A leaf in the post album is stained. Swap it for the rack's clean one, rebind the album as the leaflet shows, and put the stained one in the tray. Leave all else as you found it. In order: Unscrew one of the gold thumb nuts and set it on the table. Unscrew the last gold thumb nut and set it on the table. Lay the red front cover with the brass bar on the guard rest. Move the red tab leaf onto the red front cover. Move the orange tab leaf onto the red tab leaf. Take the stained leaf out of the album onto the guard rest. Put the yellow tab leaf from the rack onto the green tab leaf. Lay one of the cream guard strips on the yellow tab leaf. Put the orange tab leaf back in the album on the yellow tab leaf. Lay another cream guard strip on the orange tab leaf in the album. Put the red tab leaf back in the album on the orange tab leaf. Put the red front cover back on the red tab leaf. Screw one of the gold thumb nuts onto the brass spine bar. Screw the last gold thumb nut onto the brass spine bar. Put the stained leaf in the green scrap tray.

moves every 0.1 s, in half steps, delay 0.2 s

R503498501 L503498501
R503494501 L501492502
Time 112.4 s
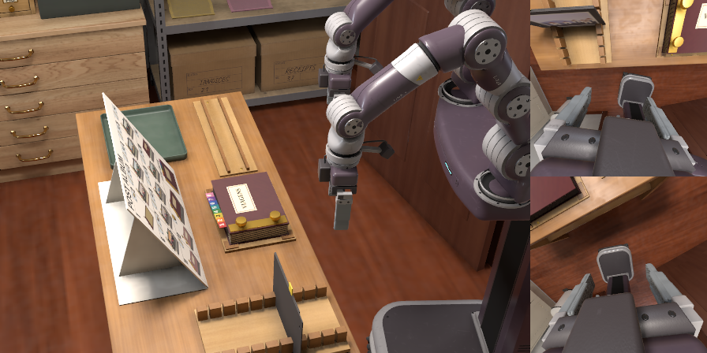C539 R547770653500600500497500600094e601672668 L541764555499600500496500600094e599673573

R501480502e500482500 L501480502e500482500
R501462502e498464501 L503464501e500464500
R503452501e500456500 L503452501e500456500
R503450501e503458501 L503448501e503458501
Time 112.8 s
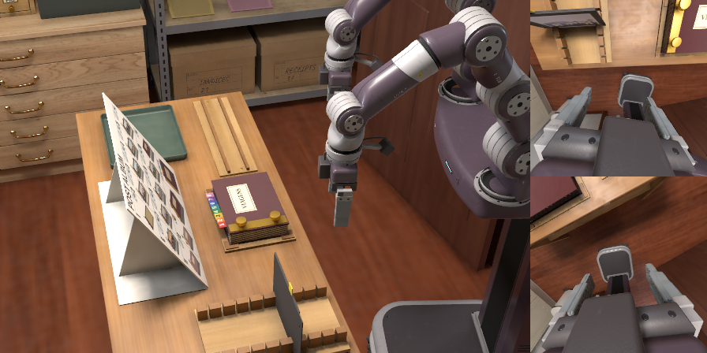C539 R547767653500600500497500600094e601671668 L541760555499600500496500600094e600672573

R501454502e500460500 L503452501e500460500
R503458501e498458501 L503456501e500460500
R503466501e495460499 L501464502e497462499
R503478501e492470498 L501478502e495470499
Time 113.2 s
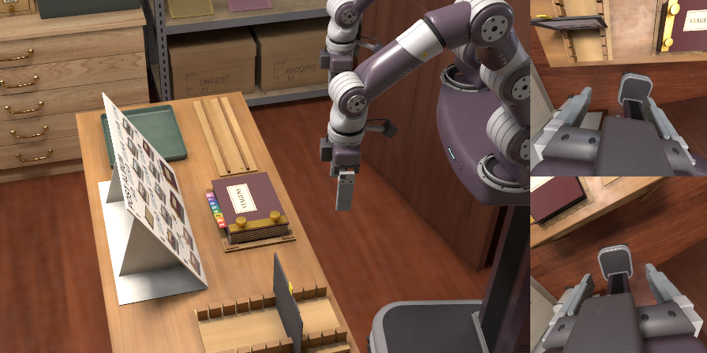C539 R547756653500600500497500600094e601661669 L541750555499600500496500600094e600662573

hold
hold
hold
hold
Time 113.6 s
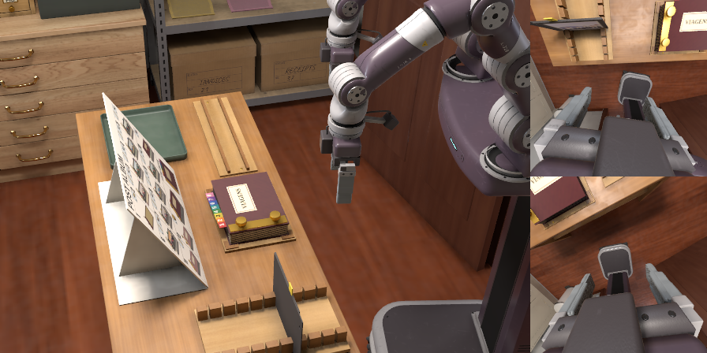C539 R547753653500600500497500600094e600655668 L541746555500600500496500600094e599656573

hold
R501498502 B503499502
B512497509
B524493518
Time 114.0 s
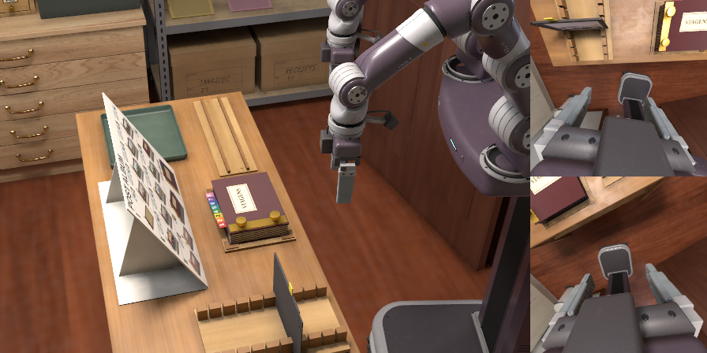C539 R547753653500600500497500600094e601655668 L541746555499600500496500600094e599656573

B535490526
B545488533
B552486539
B556485542
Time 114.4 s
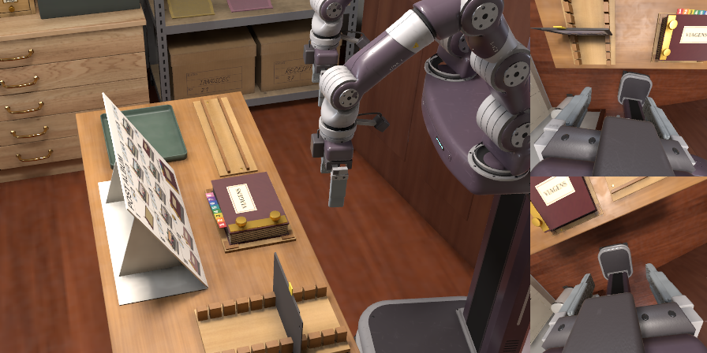C539 R534752649499600500490500600094e589655668 L534746551499600500490500599094e592656573

B558485543
B556485542
B551486538
B543488532
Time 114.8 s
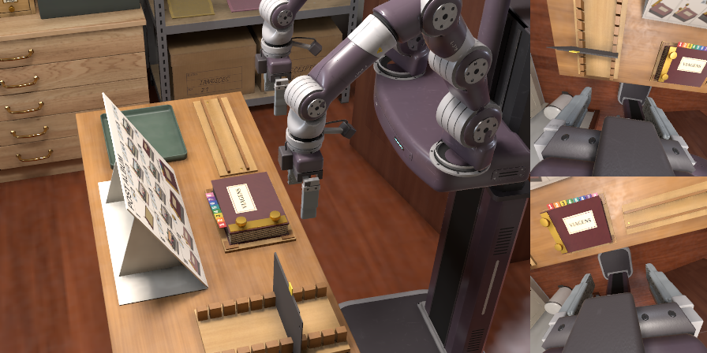C539 R506753640500600500478500597094e560655665 L519746543499600500477500597094e576656571

B532491524
B520495515
B508498506
hold
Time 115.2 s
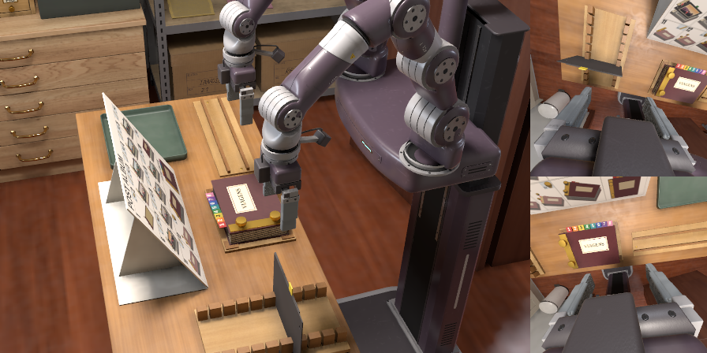C539 R489753631500600500469500595094e538655661 L510746536500600500469500595094e563656569

L505498501
hold
hold
hold
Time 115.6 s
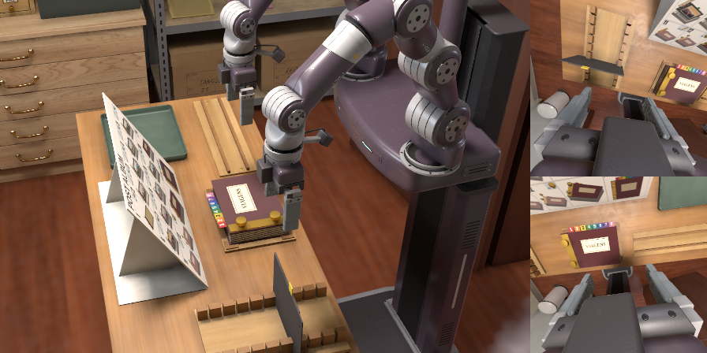C539 R489752630499600500468500595094e535655660 L511746535499600500468500595094e562656568

hold
hold
R504506507500500500493 L505500513500540500500
R500520512500502500477 L501506525500580500492
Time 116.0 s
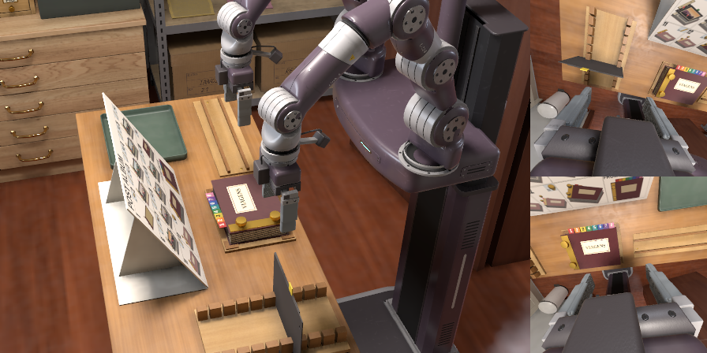C539 R488753630500600500468500595094e535655660 L510746535500600500468500595094e561656568

R495534519 L500512539500592500500
R494548526500502500476 L502516556500594500488
R495560535 L502520572500592500500
R493570541498504501476 L505524585500592500490
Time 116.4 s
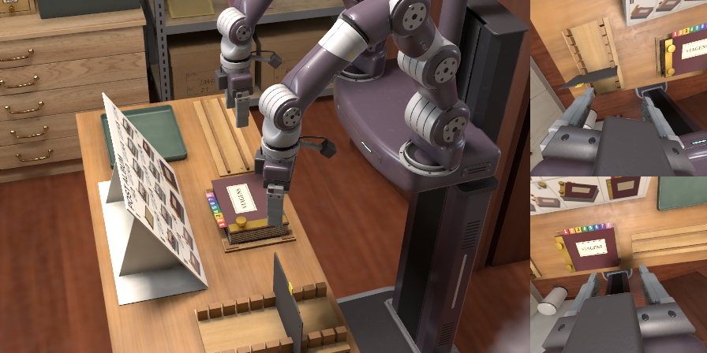C539 R487759633500600500469500595057e533656660 L510748541500600500525500597077e561655570

R492574542 L504532588502592499500
R493574541501504502486 L503540586502594499491
R495564535501504502500 L503548581503592501500
R495550528501502502493 L503556577503592501493
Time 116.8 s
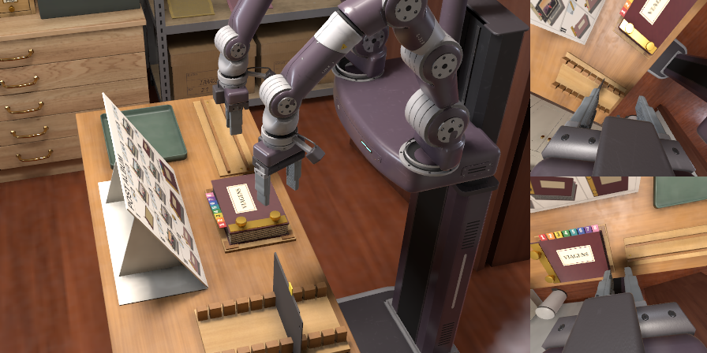C539 R485775641501600500472501596009e524662659 L510755559500600499583500556058e561655577

R498534520501502502500 L504562571503592501500
R499524514 L504568564501592502493
L505572557501592502500
L503574549503594501496
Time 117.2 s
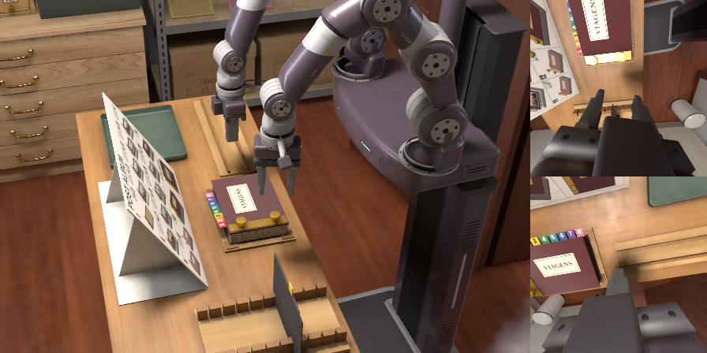C539 R484785646500600500474500596000e516668659 L510767574500600500600500497051e555658582

R503498501 L502566540503592501500
L503554530501592502500
L502540520501592502500
L502526512503586501500
